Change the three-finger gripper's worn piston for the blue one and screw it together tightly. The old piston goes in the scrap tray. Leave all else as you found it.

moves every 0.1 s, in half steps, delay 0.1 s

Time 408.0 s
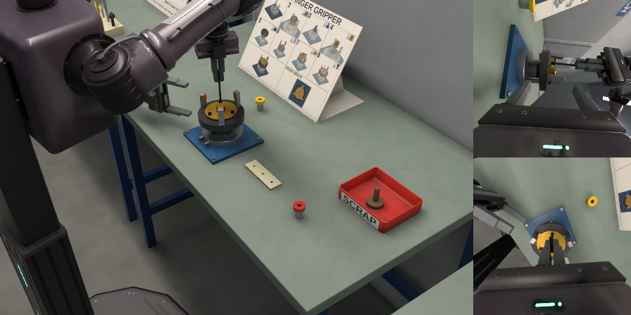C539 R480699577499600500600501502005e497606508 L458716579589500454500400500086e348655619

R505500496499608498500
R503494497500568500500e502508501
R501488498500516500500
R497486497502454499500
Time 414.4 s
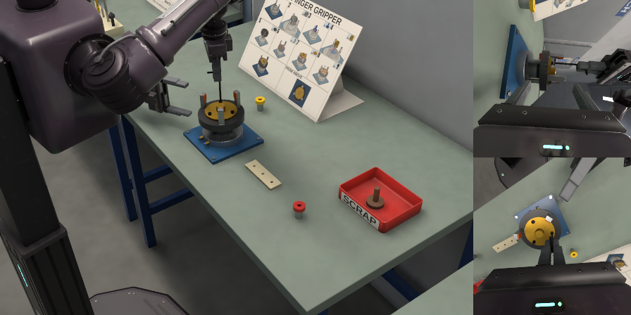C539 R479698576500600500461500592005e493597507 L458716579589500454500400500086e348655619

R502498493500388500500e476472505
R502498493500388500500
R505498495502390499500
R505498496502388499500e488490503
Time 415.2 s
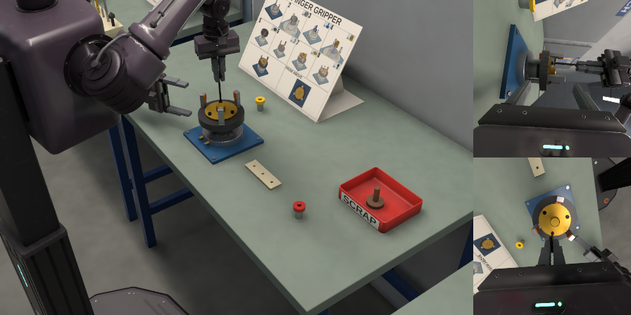C539 R481698575500600500420500441005e488591507 L458716579589500454500400500086e348655619

R502498501500388500500e500504506
R502498501500388500500e498504507
R502498501500388500500e498506507
R500500500500396500500
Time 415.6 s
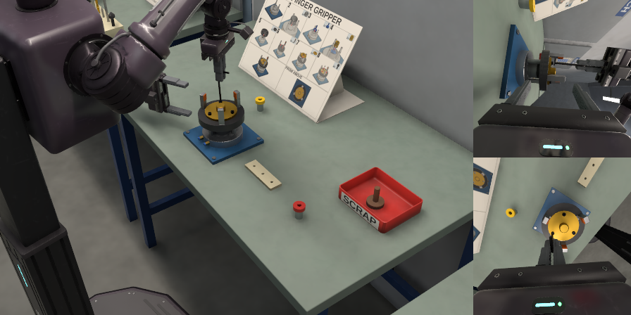C539 R482698576500600500481500402005e488591508 L458716579589500454500400500086e348655619

R499502498500436500500
R499502498500478500500
R499506496
R499508496
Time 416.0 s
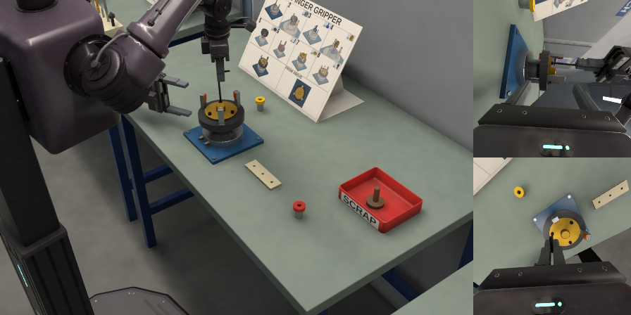C539 R482699576500600500510500400005e486591509 L458716579589500454500400500086e348655619

hold
hold
hold
R501500496502544499500
R500500494500590500500
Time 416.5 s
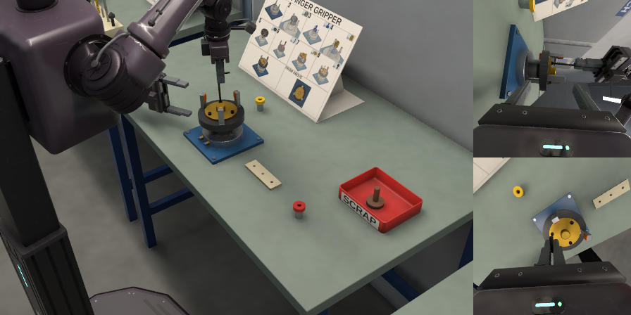C539 R482699576500600500505500400005e488592508 L458716579589500454500400500086e348655619

R500500492500608500500
R498500492500608500500
R498500492502608499500
R496500495502610499500
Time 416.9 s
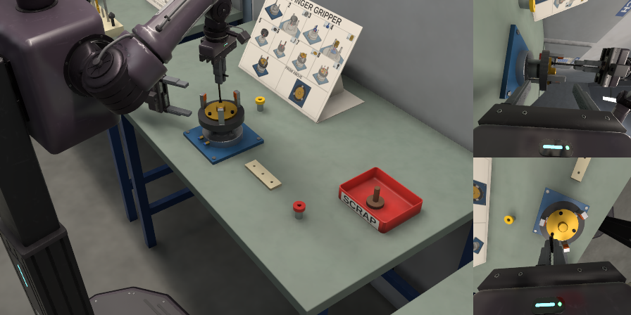C539 R481700575500600499432500427005e493598507 L458716579589500454500400500086e348655619

R496500495500610500500
R497500497501608502500
R495500497502608499500
R495500497502608499500e509524504
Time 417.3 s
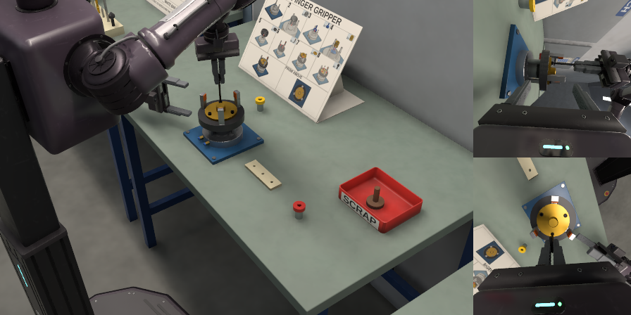C539 R480700575500600500401500512005e498605506 L458716579589500454500400500086e348655619

R496500499500608500500e502512506
R496500501500610500500e500508506
R496500501500610500500e498506507
R498500501500610500500e496504507
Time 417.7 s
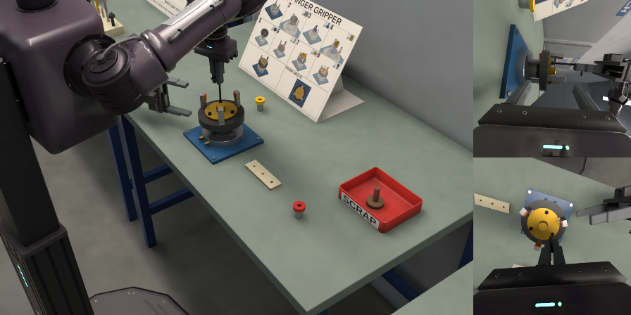C539 R479700575500600500433500574005e498607507 L458716579589500454500400500086e348655619

R499500502500610500500e494500508
R501500502500610500500e496504507
R501500502500612500500e494500508
R502500501500614500500
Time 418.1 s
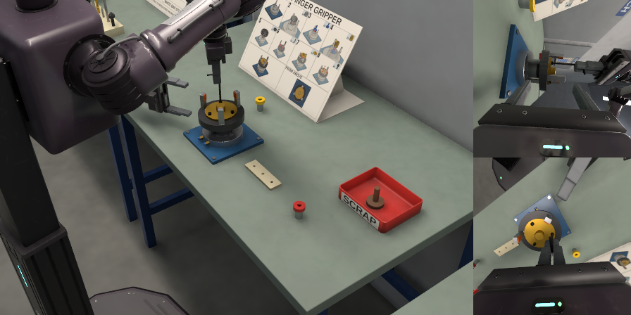C539 R479700576500600500508500600005e497606507 L458716579589500454500400500086e348655619

R504500501500612500500e496502507
R504500501499604502500
R503500497500568500500
R503500495500528500500
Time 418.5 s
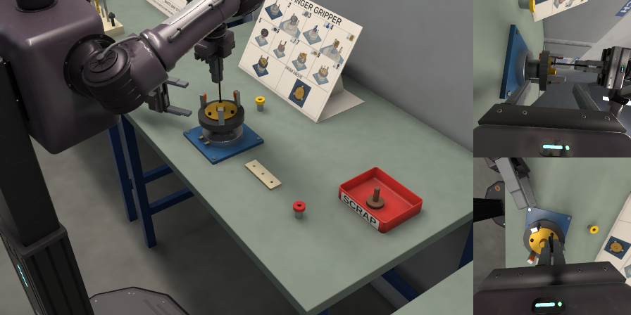C539 R479700577500600500574500567005e498608508 L458716579589500454500400500086e348655619

hold
hold
R500500494498488501500e493494506
R500500494498472501500
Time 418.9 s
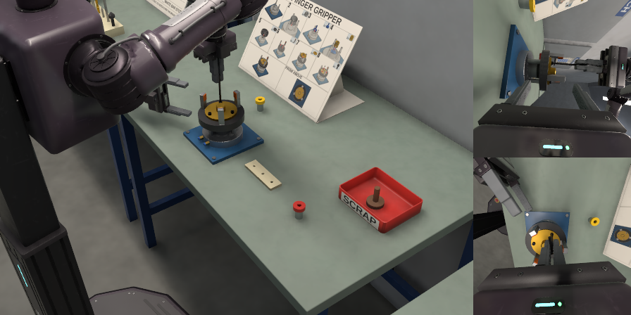C539 R479700577500600501576499564005e498607508 L458716579589500454500400500086e348655619

R500500494500478500500
R501498496
R501492496
R501482496
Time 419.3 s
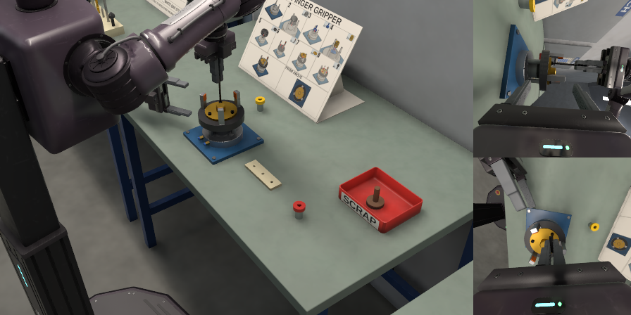C539 R479699577499600500568500573005e498607507 L458716579589500454500400500086e348655619

R499472496
R499470496500492500500e486474502
R505480488500454500500e488466493
R510488478500414500500e494470485
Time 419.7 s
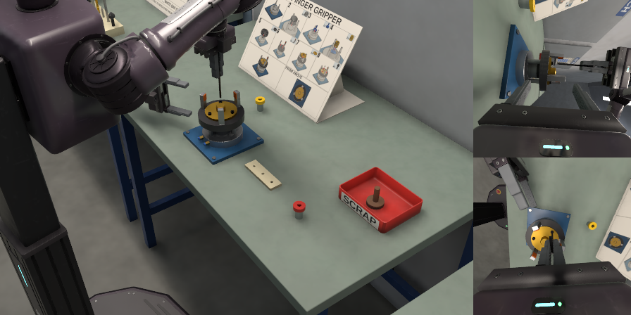C539 R480694577500600500563500578005e496601506 L458716579589500454500400500086e348655619

R513494473500396500500e495472483
R515494473500392500500e493470483
R515492473500392500500e493470483
R513492473500392500500e491472484
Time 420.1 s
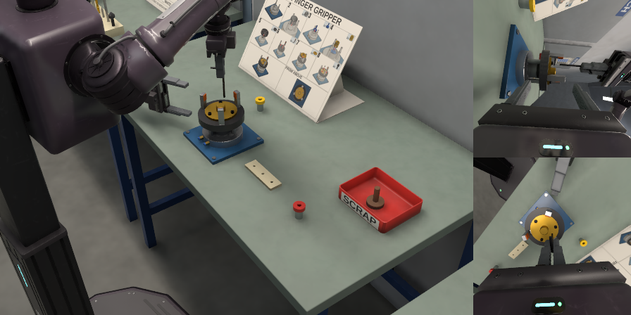C539 R483693572500600500489500599005e495594501 L458716579589500454500400500086e348655619

R513494473500392500500e489472484
R514494475500392500500e487470485
R514492475501392502500e491478484
R515494473500392500500e507494479
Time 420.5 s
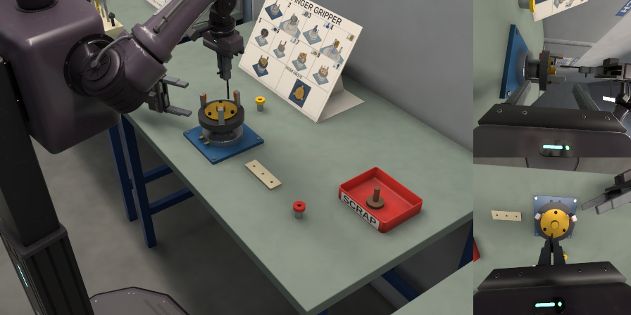C539 R486692567500600500420500560005e493588497 L458716579589500454500400500086e348655619

R515494473500392500500e515504479
R514494475500392500500e513504482
R510496485500388500500e507504490
R505498495500386500500e506508500
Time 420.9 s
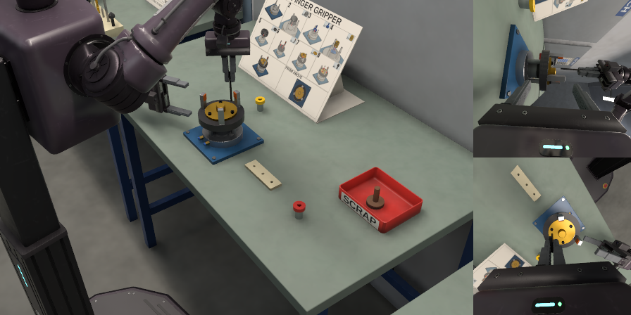C539 R489691562500600500402500482005e495588493 L458716579589500454500400500086e348655619

R504498501500384500500
R502498501500384500500e500502506
R502498501500384500500e502506506
R502500499500392500500e500506506
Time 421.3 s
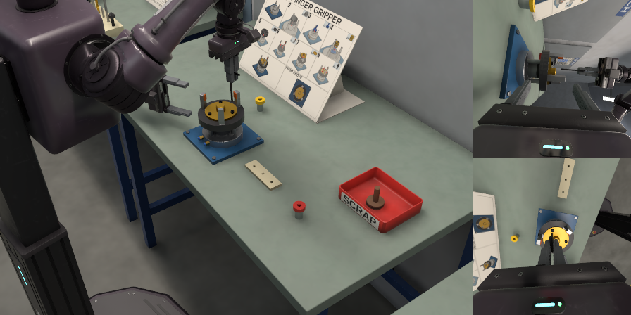C539 R490691562500600500451500413005e495588493 L458716579589500454500400500086e348655619

R502498499500432500500
R499498498500476500500
hold
hold
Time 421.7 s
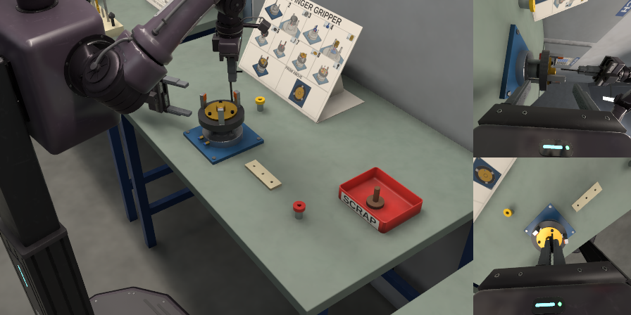C539 R490691563500600500491500400005e495588493 L458716579589500454500400500086e348655619

R499516496500544500500
R498532494500582500500
R498536494502566501500
R500528494502532499500
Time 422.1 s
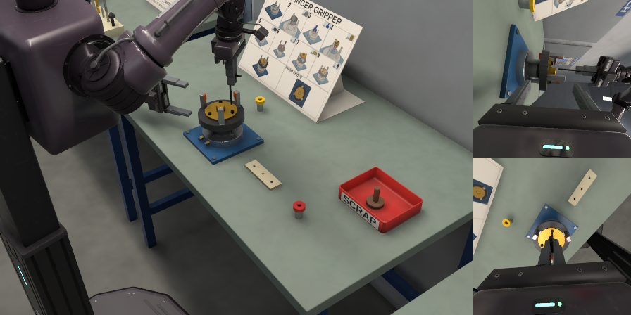C539 R490695562500600499455499411005e499594494 L458716579589500454500400500086e348655619

R498522494
R497516497500502500500
R499508498
R499504498
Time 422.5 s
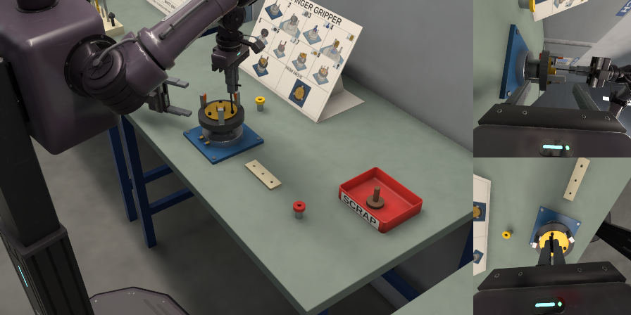C539 R490699562500600500448500415005e499596495 L458715579589500454500400500086e348655619

hold
hold
R499502496500542500500
R496500495500584500500
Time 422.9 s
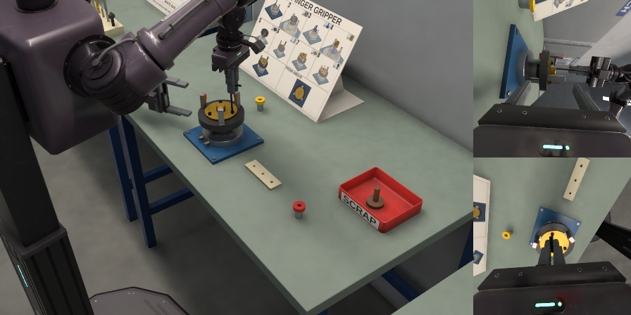C539 R490699562500600500437500422005e500597495 L458716579589500454500400500086e348655619

R496500495502600499500
R496500495502600499500
R495500495502600501500e512520499
R495500497502602501500
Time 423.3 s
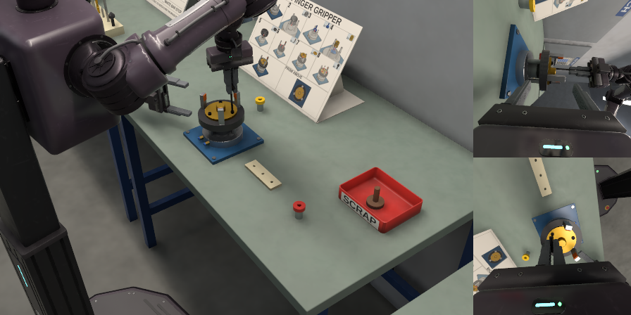C539 R489699562500600500401500486005e503602493 L458716579589500454500400500086e348655619

R496500499500600500500
R496500499500600500500
R496500501502600499500
R498500501502594499500e499504504
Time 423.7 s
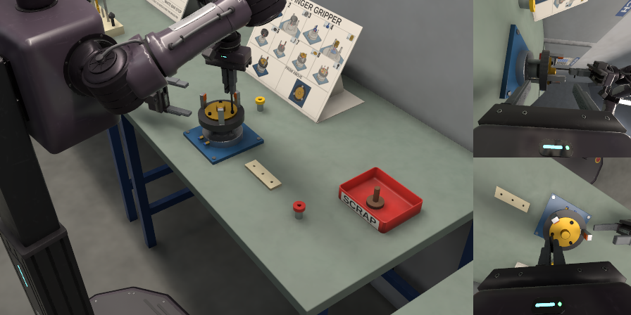C539 R488699562500600500419500558005e505607494 L458716579589500454500400500086e348655619

R500500500502558501500
R499500498502520499500e495492504
hold
R501500498500500500500
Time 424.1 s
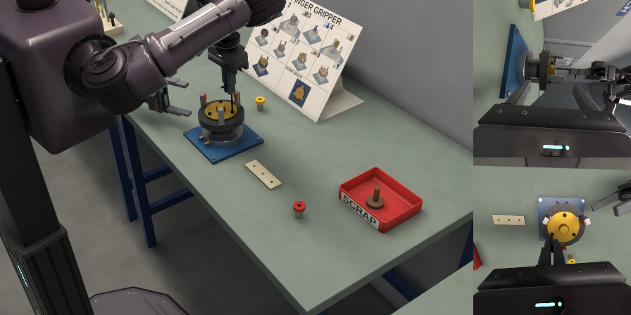C539 R488699562500600500437500577005e505605494 L458716579589500454500400500086e348655619

hold
hold
R500500500502538499500
R500500500502572499500
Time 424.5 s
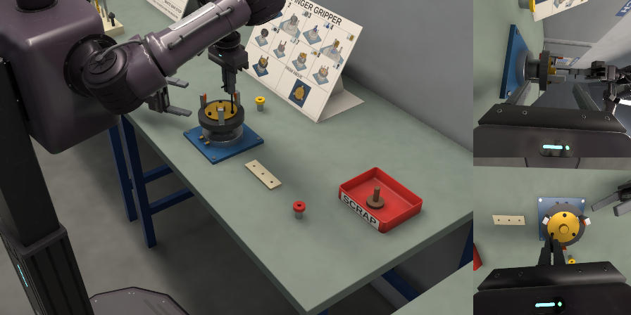C539 R488699562500600500446500584005e505606494 L458716579589500454500400500086e348655619

R500500500500552500500
R502500499500518500500
hold
R501500498501500498500
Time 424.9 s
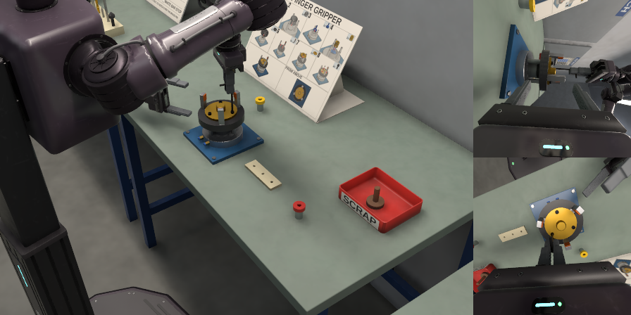C539 R488699563499600500467500594005e506608494 L458716579589500454500400500086e348655619

hold
R501500498501504498500
R501500498502522499500e493486504
R502500499500540500500
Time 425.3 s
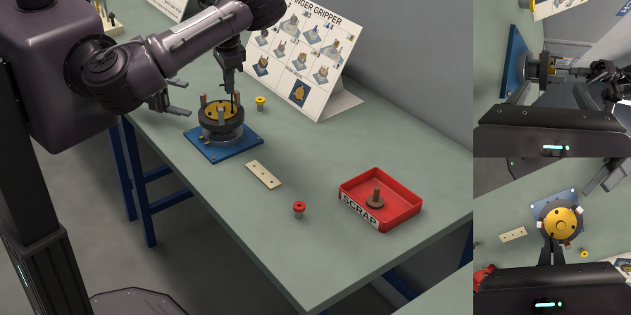C539 R488699563499600500474500597005e505606494 L458716579589500454500400500086e348655619

R499500498499530498500
hold
hold
hold
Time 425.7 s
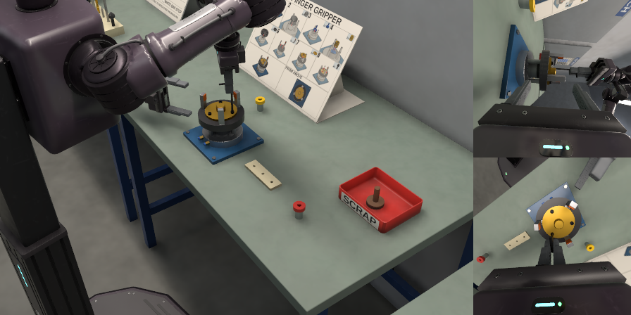C539 R487699563500600500487500599005e505606494 L458716579589500454500400500086e348655619

R501500498502524499500
R502500499500544500500e501506504
R502500499500532500500
hold
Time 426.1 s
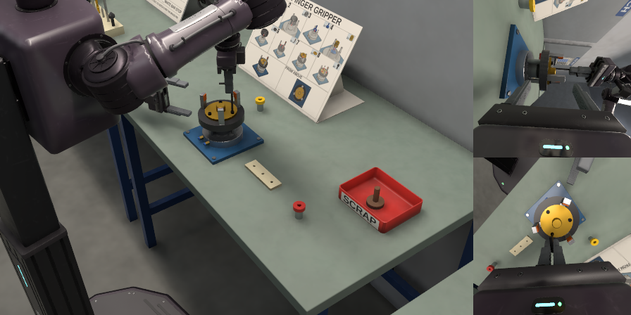C539 R488699563499600500508500600005e505607494 L458716579589500454500400500086e348655619

hold
R501500498501542498500e493490506
R502500499501578498500
R502500499500556500500
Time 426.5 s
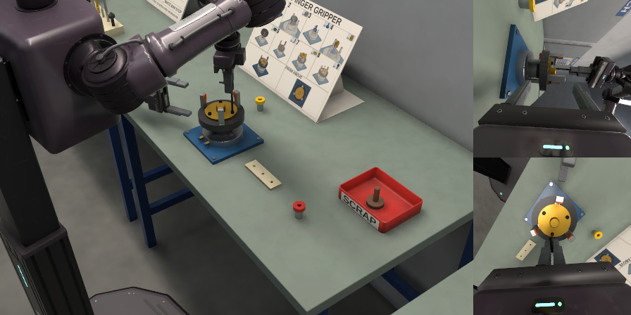C539 R488700563500600500537500593005e505607494 L458716579589500454500400500086e348655619

R501500498500520500500
hold
hold
R501500498500542500500e493492506
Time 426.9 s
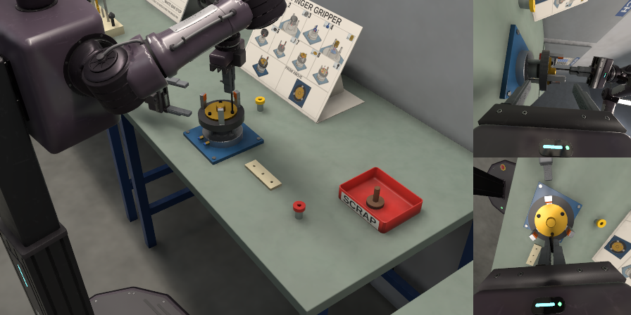C539 R488700563500600500545500589005e505607494 L458716579589500454500400500086e348655619

R502500499500578500500e492492509
R502500499499556498500
R501500498499520498500
hold
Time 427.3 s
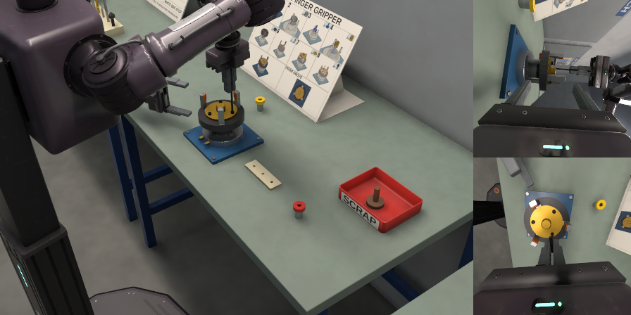C539 R488700564500600500575500566005e504606495 L458716579589500454500400500086e348655619

hold
R501500498500542500500e501506504
R504500499500578500500e497498505
R503500497500556500500
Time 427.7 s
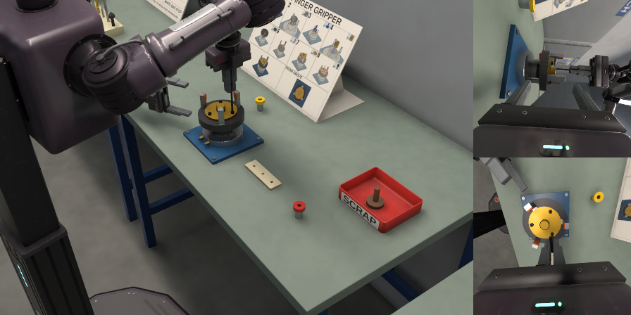C539 R488700564499600500591501541005e504606495 L458716579589500454500400500086e348655619

R501500498500520500500
hold
hold
R501498498501542498500e501504502
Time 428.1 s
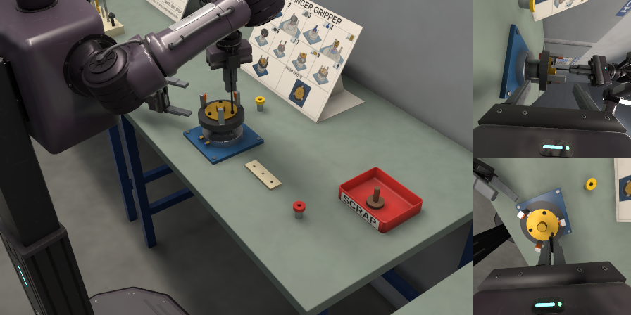C539 R488700564499600500595501532005e504606495 L458716579589500454500400500086e348655619

R503498497501578498500e497496503
R503498497500556500500
hold
hold
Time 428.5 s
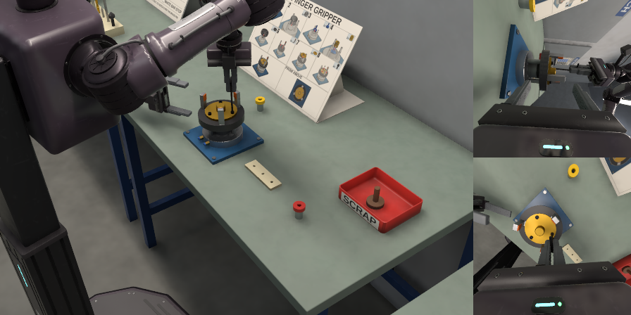C539 R489700564499600500600501495005e504606495 L458716579589500454500400500086e348655619

hold
R501498496502544499500e501504502
R503498495500580500500
R503498497500556500500
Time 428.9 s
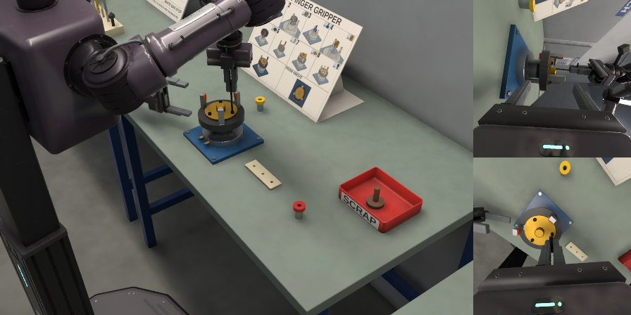C539 R489700564500600500594500466005e505607495 L458716579589500454500400500086e348655619

R501498498500520500500
hold
hold
R501498496501542498500
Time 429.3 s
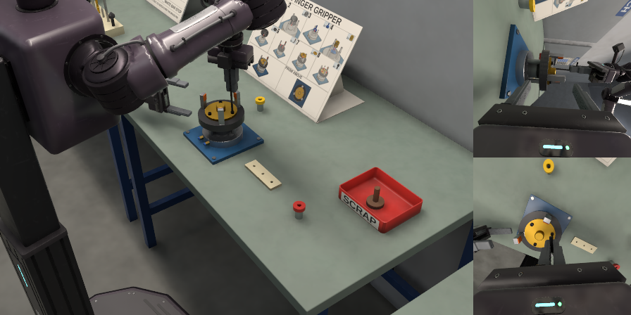C539 R489700564499600500591500458005e505608495 L458716579589500454500400500086e348655619

R503498495500578500500e502508501
R503498495500556500500
R501498496502520499500
hold
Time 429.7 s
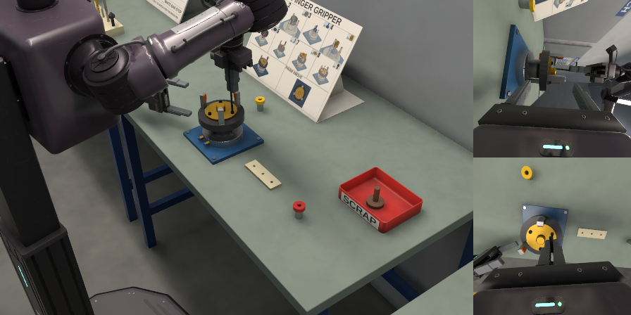C539 R490700564500600500569500427005e506609494 L458716579589500454500400500086e348655619

hold
R499498498500488500500
R499498498500480500500
R499492498499484498500
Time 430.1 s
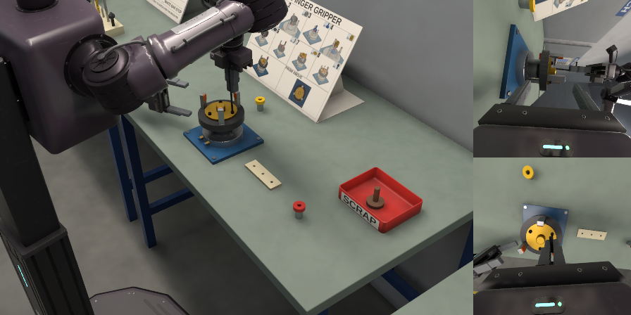C539 R490700564499600500574500433005e506609494 L458716579589500454500400500086e348655619

R499486498501488498500
R498488499502456499500e492482502
R495496497500418500500e488478508
R495498497500400500500
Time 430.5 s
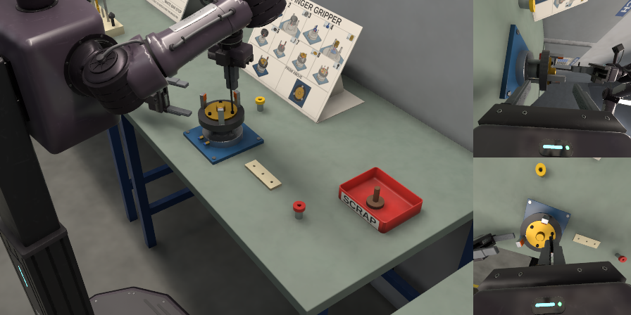C539 R489698564500600500593500462005e504605495 L458716579589500454500400500086e348655619

R495498497500398500500
R497498497500398500500e486476508
R496500495500398500500
R495500495500396500500
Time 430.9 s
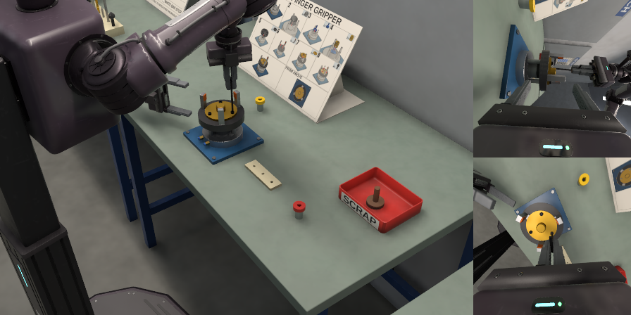C539 R489698564500600500592500538005e502600495 L458716579589500454500400500086e348655619

R496500493500396500500e483476507
R498498494502398499500e481472505
R498496494502398499500
R498498492500396500500
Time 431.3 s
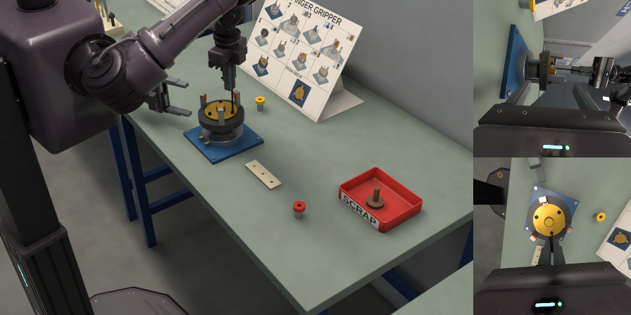C539 R488698563500600500529500596005e498594496 L458716579589500454500400500086e348655619

R498498492500396500500
R500498494502398499500e494494502
R500500492502398499500e506508498
R502500491500398500500e502502499
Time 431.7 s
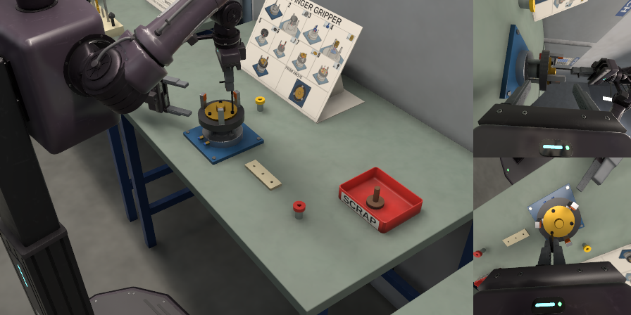C539 R488698562500600500453500588005e497593495 L458716579589500454500400500086e348655619

R502500493500404500500e502504501
R501500496500440500500
R499502498500480500500
R499506498
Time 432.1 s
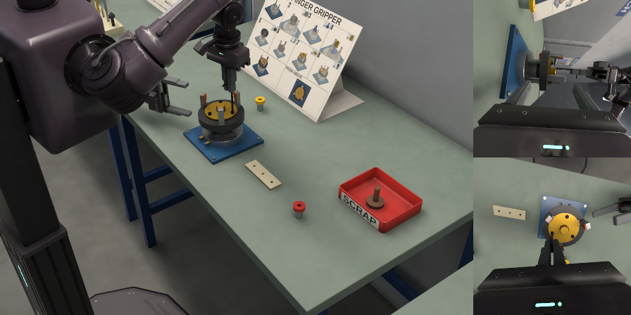C539 R488698562500600500425500566005e497593495 L458716579589500454500400500086e348655619

R499508496
R501506496502500499500
hold
hold
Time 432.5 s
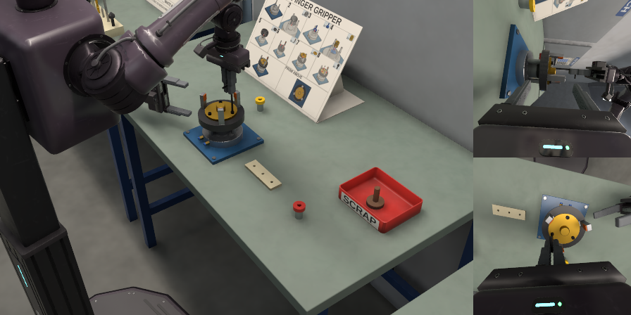C539 R488700562500600500425500566005e498593495 L458716579589500454500400500086e348655619

R501498498500500500500
hold
hold
R499500498501542498500
